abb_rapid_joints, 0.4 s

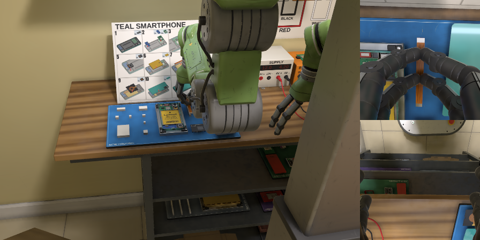R joints -37 -68 78 108 105 165 52, 237 -81 139, 0 0 -100, 0 100 0, 126, tips 18 -74 147, 18 74 147, -18 74 147, -18 -74 147. L joints -3 -6 60 50 38 -114 129, 568 171 52, 18 -1 -98, -4 -100 0, 0, tips 18 5 146, 18 -6 146, -18 -6 147, -18 7 147. Torso joints 715. Camera -478 405 691, 81 -16 -56, -18 -98 2
T_ROB_R: MoveAbsJ [-36.8,-67.7,77.7,108.2,105.1,164.6,51.9], vmax, fine, tool0;
T_ROB_R: g_MoveTo 126.1;
T_ROB_R: Set_thumb [18.4,-73.8,146.7];
T_ROB_R: Set_index [18.4,73.7,146.7];
T_ROB_R: Set_middle [-18.4,73.6,146.7];
T_ROB_R: Set_ring [-18.4,-73.7,146.7];
T_ROB_L: MoveAbsJ [-3.2,-6.4,59.7,50.4,37.6,-114.3,128.8], vmax, fine, tool0;
T_ROB_L: g_MoveTo 0.0;
T_ROB_L: Set_thumb [18.4,5.3,145.8];
T_ROB_L: Set_index [18.4,-5.5,145.9];
T_ROB_L: Set_middle [-18.4,-6.3,146.8];
T_ROB_L: Set_ring [-18.4,6.7,146.7];
Set_torso [715.3];

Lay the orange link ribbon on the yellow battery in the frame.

T_ROB_L: MoveAbsJ [-3.2,-6.4,61.1,50.1,38.5,-116.0,129.7], vmax, fine, tool0;
T_ROB_L: g_MoveTo 0.1;
T_ROB_L: Set_thumb [18.4,-5.4,140.6];
T_ROB_L: Set_index [18.4,10.2,137.9];
T_ROB_L: Set_middle [-18.4,11.5,137.8];
T_ROB_L: Set_ring [-18.4,-11.2,137.7];
